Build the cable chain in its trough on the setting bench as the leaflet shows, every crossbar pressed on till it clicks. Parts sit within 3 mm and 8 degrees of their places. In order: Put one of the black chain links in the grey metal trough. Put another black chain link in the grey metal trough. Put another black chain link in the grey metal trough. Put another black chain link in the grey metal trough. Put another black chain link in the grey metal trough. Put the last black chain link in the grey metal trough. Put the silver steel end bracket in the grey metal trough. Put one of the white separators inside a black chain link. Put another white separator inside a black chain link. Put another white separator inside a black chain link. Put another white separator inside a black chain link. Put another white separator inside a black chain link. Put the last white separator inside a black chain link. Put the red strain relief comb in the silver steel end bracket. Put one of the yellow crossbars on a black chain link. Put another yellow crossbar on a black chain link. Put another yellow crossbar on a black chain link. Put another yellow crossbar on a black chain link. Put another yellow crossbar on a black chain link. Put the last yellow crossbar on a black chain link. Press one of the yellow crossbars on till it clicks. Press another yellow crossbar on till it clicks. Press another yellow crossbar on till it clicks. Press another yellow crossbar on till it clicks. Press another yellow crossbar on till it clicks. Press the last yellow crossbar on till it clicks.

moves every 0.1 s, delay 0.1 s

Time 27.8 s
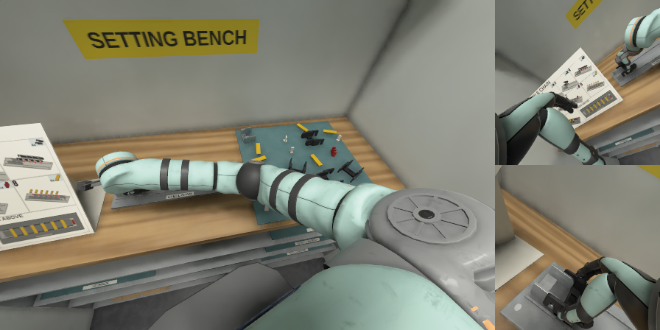C551 R418626325474596496482500598050t512507605i518569605m504570605e509592306 L391570248500600499549499413080t513510603i518411604m503410605e383547159 E471547

R501503499t503532493i498478495
R501503499
Rt503531494i499479496m500490499
hold
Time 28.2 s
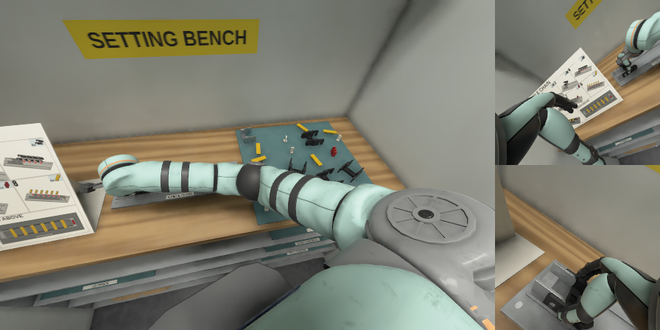C551 R418627325474596496482500598050t512507604i517569605m504570605e509592306 L391570248500600499549499413080t513510603i518411604m503410605e383547159 E471547

Rt502530495
Ri499480497
Rt502523497i499485498m500492499
Rt501508500i500495500m500497500
Rt500499500i500501500m500501500
R501499500t500499500i500501500m500501500
R501498499t500499500i500502500m500502500
R501497499t500498500i500502500m500502500
R502495500t500494500i500505500m500506500
R502485500t500492500i500509500m500510500
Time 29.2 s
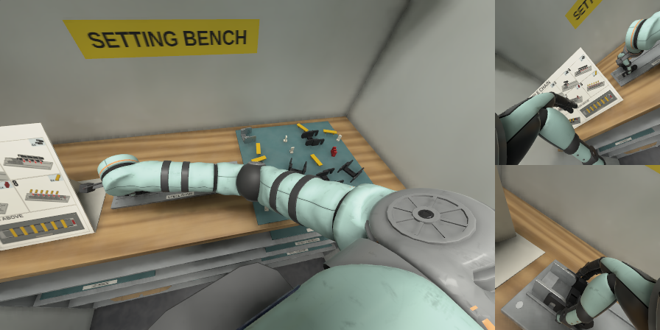C551 R418626325474596495482500598059t512502604i518574605m504574606e509592306 L391570248500600499549499413080t513510603i518411604m503410605e383547159 E471547

R503474500t500495500i500507500m500507500
R510465503500498499500m500503500e502491510
R521462507501495497500t500501500e511491515
R539474514501494496500e529497522
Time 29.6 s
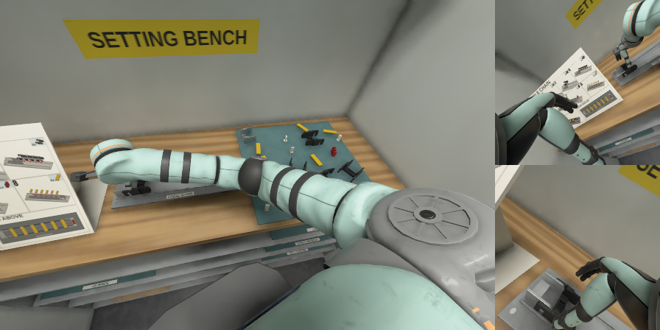C551 R423613326476597495478499598071t512497604i518581605m503581606e512590310 L391570248500600499549499413080t513510603i518411604m503410605e383547159 E471547

R555490521501493496500e547504525
R562498524501492496500e555507522
R563499523501492495500e557504518
R563499523501493495500e558500514
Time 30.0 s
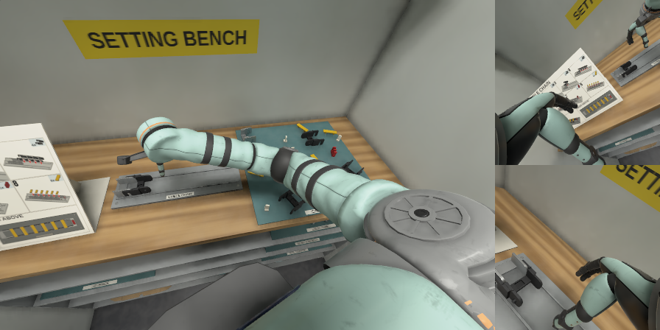C551 R444611335481598495468499595070t512498604i518581605m503581606e528591318 L391570248500600499549499413080t513510603i518411604m503410605e382547159 E471547

R562499522501493495500
R563499520501493495500
R564500519501493495500
R565500516501493496500
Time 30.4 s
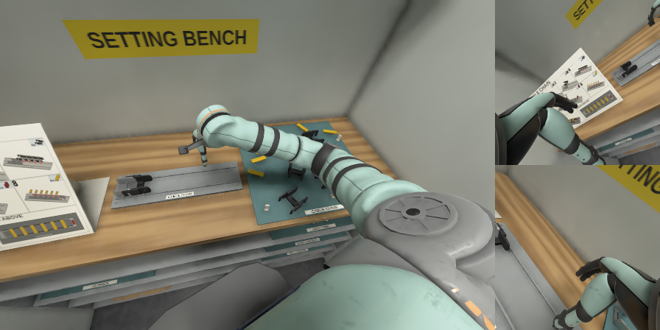C551 R475611345489599496457499590070t512498604i518581605m503581606e562590322 L391570247500600499549499413080t513510603i518411604m503410605e382547158 E471547

R566499513501494496500
R567499511501494496500
R567499508501494497500
R567499504501495497500
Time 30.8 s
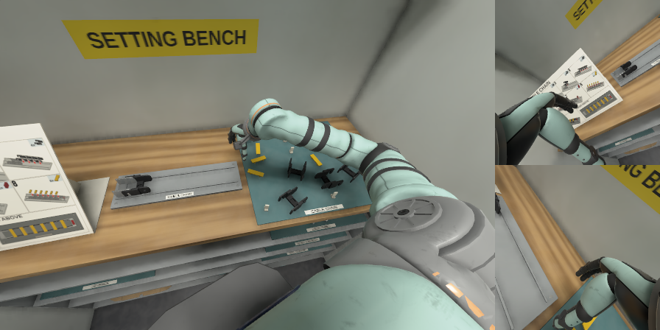C551 R504610350493600497448499586070t512498604i518581605m503581606e590582314 L391570247500600499549499413080t513510603i518411604m503410605e382547158 E471547

R567499502501496497500e556472465
R567500500501497497500e551469460
R567500498501497498500e545465457
R566499495501497498500e539469453
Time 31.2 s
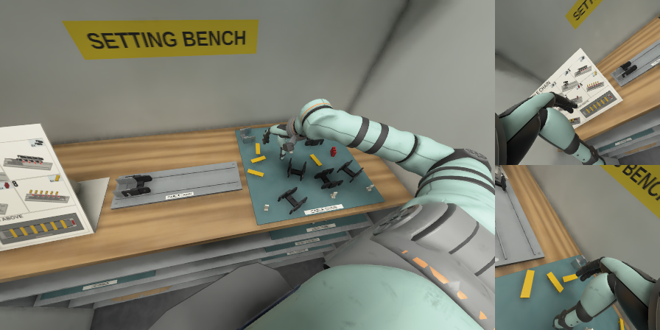C551 R533611350496600499443499582070t512498604i518581605m503581606e613568296 L391570248500600499549499413080t513510603i518411604m503410605e382547159 E471547

R565499494501497498500e531483450
R566499494500497498500e524496449
R567499493500498498500e517504451
R567499493e513507452
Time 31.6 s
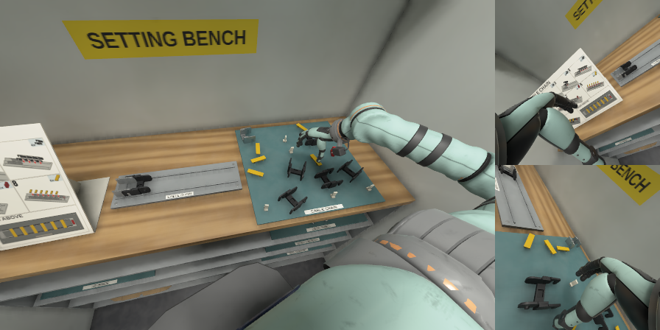C551 R558610348498600499440499580070t512498604i518581605m503581606e623565279 L391570248500600499549499413080t513510603i518411604m503410605e382547159 E471547

R566499494500499498500e508507459
R563499494
R557500494500500498500
R543504495
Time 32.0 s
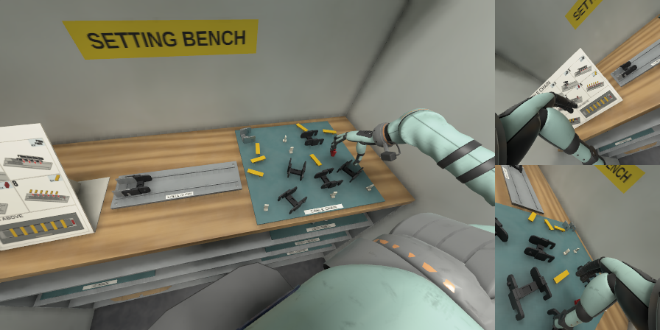C551 R589611345499600500438499579070t512498604i518581605m503581606e626569259 L391570248500600499549499413080t513510603i518411604m503410605e382547159 E471547

R528507497500500499500
R514505499
hold
hold
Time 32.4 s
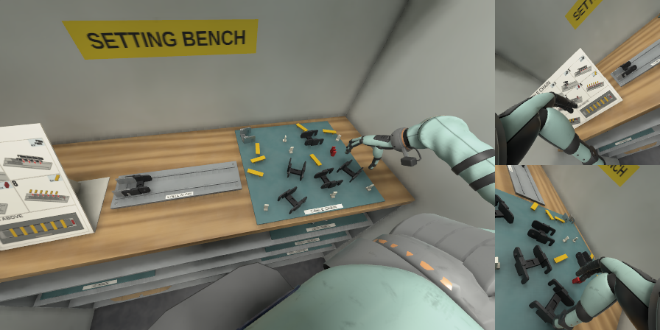C551 R596613344500600500438500579070t512498604i518581605m503581606e626570256 L391570248500600499549499413080t513510603i518411604m503410605e382547159 E471547

R500498499
R500500499
R500509500
R500518501
